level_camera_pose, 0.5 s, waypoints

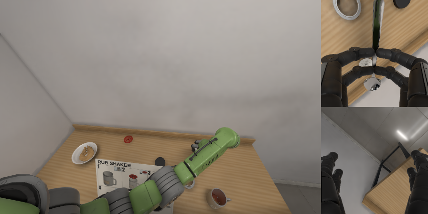R 881 540 21, 24 97 4, -81 22 -55, 126, tips 18 -74 147, 18 74 147, -18 74 147, -18 -74 147. L 220 641 317, -24 95 21, -68 -32 65, 1, tips 18 9 130, 18 -8 130, -18 -8 130, -18 6 130. Base. Head 6 41. Camera 839, 0 66 75, 100 0 0
R720635255524597504419522445126t500500500i500500500m500500500r500500500 L555660329476595521432468565001t500500500i500500500m500500500r500500500 B500500500 E500500

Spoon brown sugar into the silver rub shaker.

L552662336486598514409482538000t500497498i498504499m498503498r500498499
